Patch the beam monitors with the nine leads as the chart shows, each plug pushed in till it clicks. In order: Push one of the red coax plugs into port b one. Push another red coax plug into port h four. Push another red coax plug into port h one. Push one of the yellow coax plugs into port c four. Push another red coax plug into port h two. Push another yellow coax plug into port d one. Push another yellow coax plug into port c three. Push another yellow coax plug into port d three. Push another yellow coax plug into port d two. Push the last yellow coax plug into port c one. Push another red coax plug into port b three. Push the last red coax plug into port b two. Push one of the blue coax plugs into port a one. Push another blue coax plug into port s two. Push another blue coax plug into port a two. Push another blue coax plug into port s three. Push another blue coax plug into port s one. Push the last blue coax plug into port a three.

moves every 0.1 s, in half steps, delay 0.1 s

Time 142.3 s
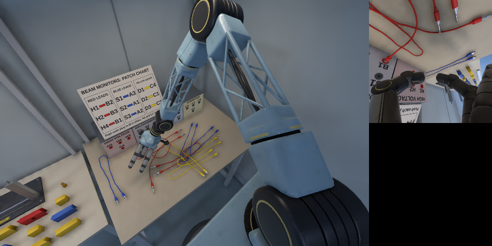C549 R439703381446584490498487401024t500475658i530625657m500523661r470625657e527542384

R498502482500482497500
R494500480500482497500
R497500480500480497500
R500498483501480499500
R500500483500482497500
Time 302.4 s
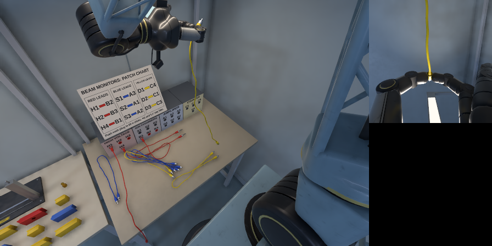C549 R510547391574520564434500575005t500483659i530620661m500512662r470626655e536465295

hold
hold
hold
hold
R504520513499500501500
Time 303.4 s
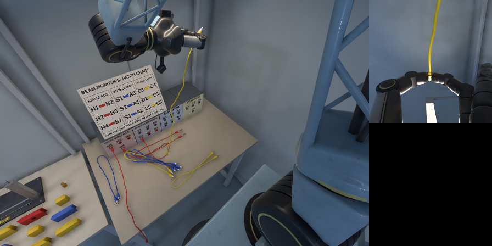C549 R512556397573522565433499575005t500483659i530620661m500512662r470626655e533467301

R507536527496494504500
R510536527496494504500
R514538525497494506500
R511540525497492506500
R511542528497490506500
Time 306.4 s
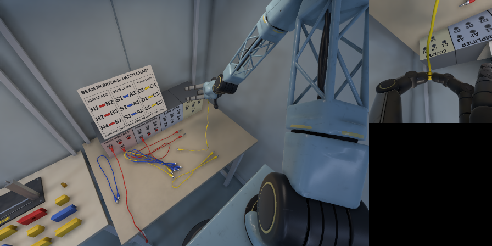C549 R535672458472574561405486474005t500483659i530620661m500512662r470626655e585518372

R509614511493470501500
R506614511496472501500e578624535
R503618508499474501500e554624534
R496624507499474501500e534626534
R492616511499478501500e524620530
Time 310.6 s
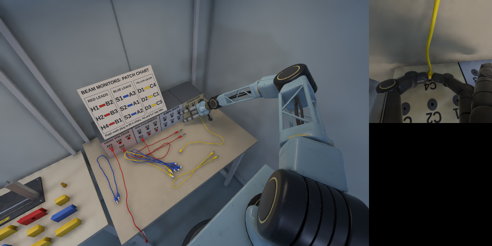C549 R521727482452576543421484440006t500483659i530620661m500512662r470627655e607595385

R499500501500500500500r500499501
R499500499500502500500
Rr500499501
hold
Rr500499501
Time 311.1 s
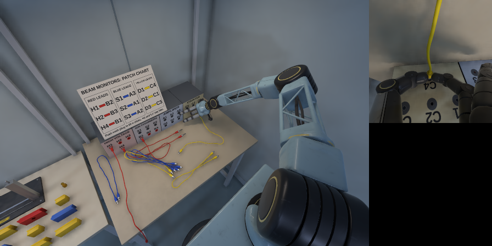C549 R521726482452576543422485440005t500483659i530620661m500512662r470627655e607595385

R499500499
hold
Rt500516489i500505495m500474481r500498502
R497498497499504501500t500508495i500503498m500486492r500499501
Rt500499500i500501500m500499500r500500499
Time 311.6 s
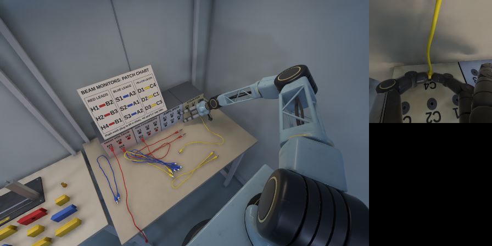C549 R521726482452576544422485440005t500483659i530621661m500511662r470627655e607595385

Rm500501500r500500499
Rt500499500i500499501r500501500
Rt500499500m500502500r500499502
Rt500498500m500503500r500499501
Rt500494499i500501499m500506499
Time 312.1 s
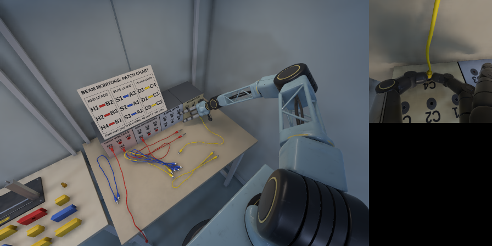C549 R521726481452576544421484440010t500481659i530620661m500514662r470626655e606594385

Rt500493499i500503498m500509499r500499501
Rt500493499i500504497m500509499r500498502
Rt500497499i500504496m500506499
Rr500497503
Rt500501500i500502498
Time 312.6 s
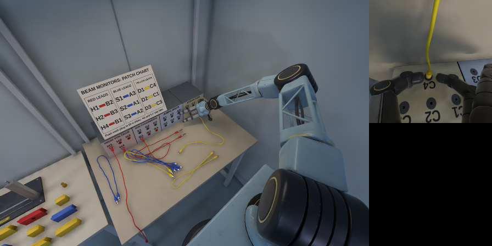C549 R521726481452576544421484440025t500474658i530621660m500523660r470626655e606594385

Ri500505496r500497503
Ri500503497
Ri500503497r500497503
Rr500496503
R503500497499502499500r500497503
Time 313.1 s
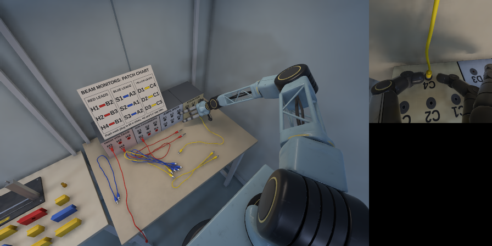C549 R521726481451576544422484440025t500475658i530624657m500523660r470626656e607595385

R508498489499502496500
R507494473496502493500m500499500r500497503
R498486456494500489500r500499500
R488484443493500487500r500501499
R477482444491498483500r500503497
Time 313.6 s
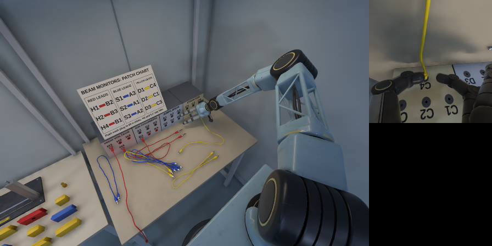C549 R521724473456580541421487441024t500475658i530625657m500522660r470621661e594576390

R470484445491498480500
R467484448490498479500
R462486448490500479500r500504496
R459490448489500477500
R454490446490500476500r500504496
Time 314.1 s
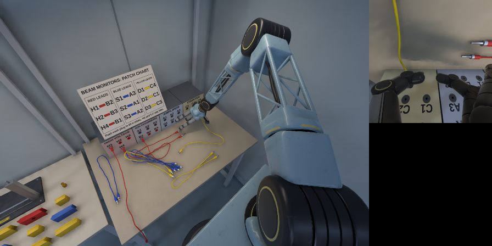C549 R513720460469589535420496441024t500475658i530625657m500522660r470622660e559555392

R453488445489500475500
R452488441489500475500
R450490437489500475500
R450496434489500475500
R459516448490502479500
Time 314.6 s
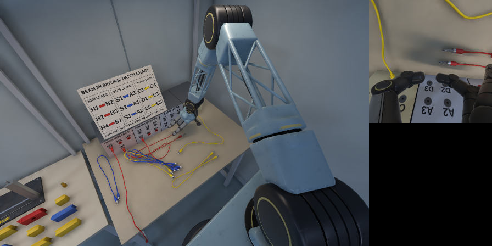C549 R502718445488595527420506440024t500475658i530625657m500522660r470622660e526544385

R472540463491502483500
R490554482494502489500
R496548493497500494500
R501538496
R504526496
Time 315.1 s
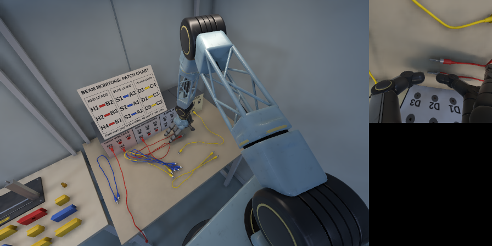C549 R498728440496597523420511441024t500475658i530625657m500522660r470622660e514553384

R508514489
R513502479
R518498470
R520498469
R513500479
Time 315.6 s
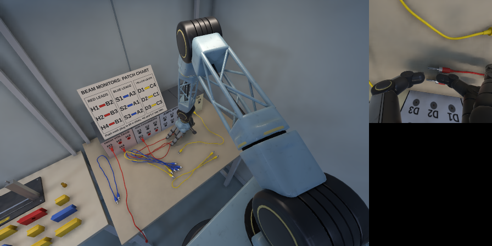C549 R502729434496597523420511441024t500475658i530625657m500522660r470622660e511553383

hold
hold
R501500499
R508500486t500497500m500504500
R515500473t500493500m500507500
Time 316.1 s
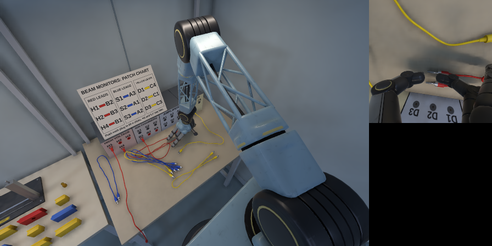C549 R503729433496597523420511441025t500475658i530625657m500523660r470622660e510552382

R518500470t500490500m500510500
R514498477t500488503m500511503
R510492487t500488508m500512508
R503484494t500487513m500512513
R501472499t500489515m500508513
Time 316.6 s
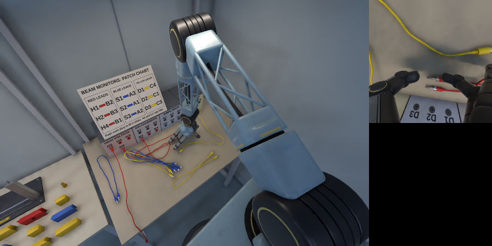C549 R506728428496597523420511441058t500459665i530625657m500540668r470622660e507549380

R501468499t500490511m500510510
R501476499t500493505m500507505
hold
hold
hold
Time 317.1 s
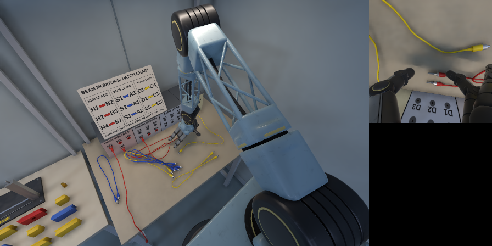C549 R506723428496597523420511441079t500447676i530625657m500550678r470622660e509545380

Rt500499500
Rt500499500
R499488499t500502500m500496500r500503497
R497470497t500506498m500493495
R493456490500514503500t500509493m500490489
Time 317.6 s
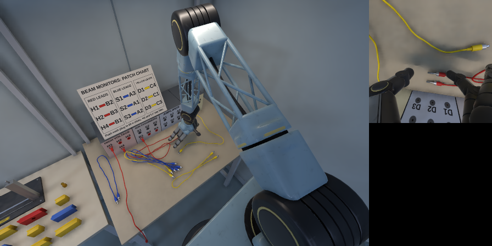C549 R506720427496597523420511441071t500450675i530625657m500544675r470621660e509543379

R489458483500538506500t500511488m500489485
R483468480501562507500t500511484m500490487
R482478479501576507500t500511487m500490492
R484484482503580508500t500508493m500490497
R484490485504582507500t500505497m500494499
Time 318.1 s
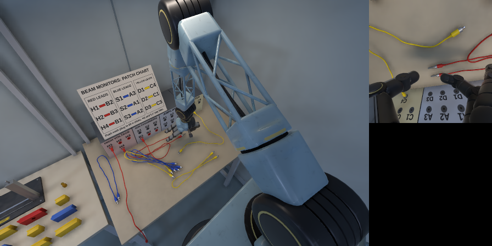C549 R502713423502597525401505489041t500466658i530625657m500530660r470621661e499536371

R484492487506582506500t500503500m500495500
R480492489506582506500t500503501m500495500
R482492487509582506500t500505502m500496500
R482494487509582503500t500502501m500499500
R479494487510582501500t500506498i500497503m500494497r500502498e401532430
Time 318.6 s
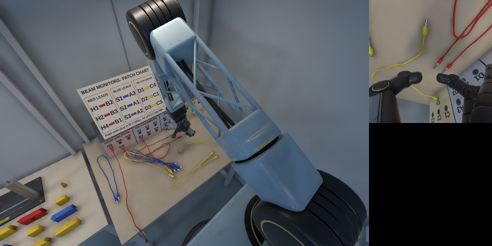C549 R498711419517596524424497564029t500471658i530625657m500523660r470621661e481538359

R477494489510582499500t500501500i500501500m500499500r500504496e401538424
R479494487510574499500t500504500e409544427
R483496489508564497500t500503499i500499501m500495498r500503497
R486496489506550497500t500502500i500500499m500502500
R486496492503536497500
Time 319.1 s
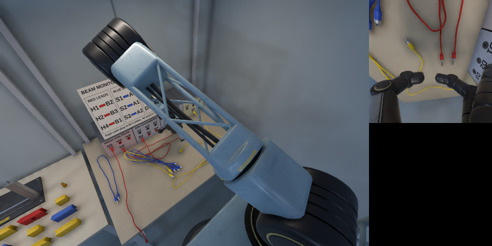C549 R494710416529594518468492594020t500475657i530623658m500519658r470619662e461547343

R491498494503522497500i500502498m500504502r500503497
Ri500503497r500503497
Ri500503497r500503497
Ri500505496r500504497
Ri500503497r500505496
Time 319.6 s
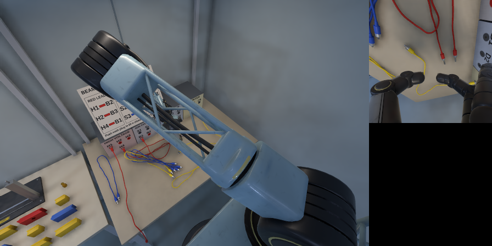C549 R493710416531594516477491597024t500475658i530621660m500523660r470617664e458550340

hold
Ri500504496r500505496
Rr500505496
Ri500505496
Ri500505496
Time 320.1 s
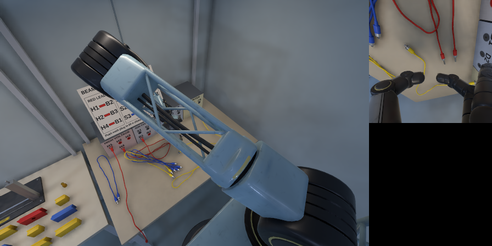C549 R493710416531594516477491597025t500475658i530622659m500523660r470624658e458550340

Ri500504496
R500500500500498500500t500502500i500501499m500498500
R499502501499490501500t500501500i500501499m500499499
R497504503499478501500t500504499i500501499m500493497r500497502
R494506506499460501500t500501500i500502498m500499500r500500499
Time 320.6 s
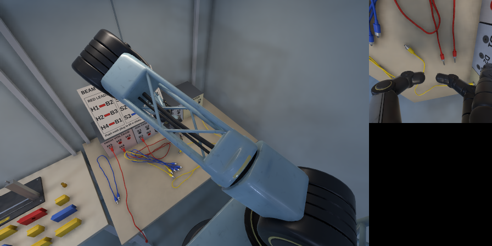C549 R492710416530594518470492595021t500476657i530622659m500521659r470624658e459549341

R492508506499444504500m500499500r500501499
R490508507497432506500t500506497i500501499m500491496r500498502
R494510506496426504500t500500501i500503497m500500501r500501500
R494510506497424503500t500501500m500498500
R493510504497424503500t500499502i500505496m500504503
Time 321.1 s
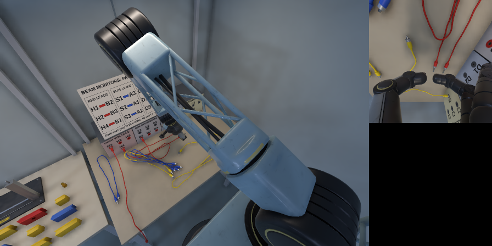C549 R490713418512595529419493558014t500479657i530621661m500517659r470625657e473541353

R494508506494424503500t500500501
R497508509494424503500
R499508507494426503500i500501499
R497508506494426500500
R496508507494424500500
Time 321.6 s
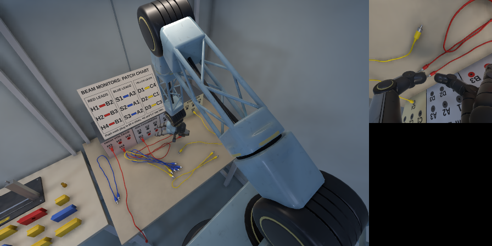C549 R488715419493596526400495495016t500479658i530625657m500518660r470625657e494537369

R497510509494424500500
R500510508494424500500
R499510507494424500500
R496510507496428499500
R497510509496430499500
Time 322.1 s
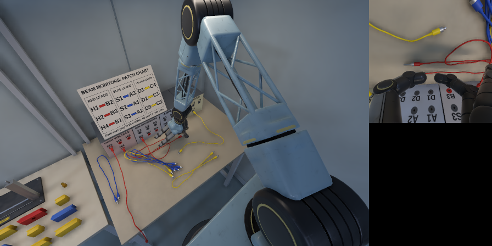C549 R487717421482597515420495440016t500479658i530625657m500518660r470625657e522540382

R496512507497430497500
R499510510497430497500e637560543
R496512507497428497500
R497510509497426497500
R497512506500426497500
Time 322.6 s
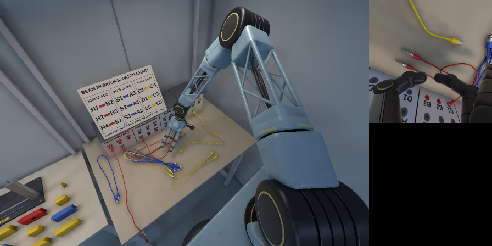C549 R485720423481598500479496402016t500479658i530625657m500518660r470625657e553555392

R497512506500426497500
R494514503500424497500
R494516503501424496500
R496520501503428497500
R494522500503432497500
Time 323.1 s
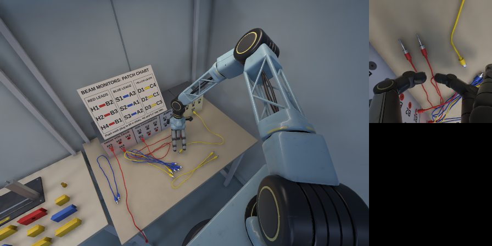C549 R485724424488599490543496410016t500479658i530625657m500518660r470625657e564570395

R499536499503450497500
R499554499501476499500
R501558499500494500500
R501544499
R500522500
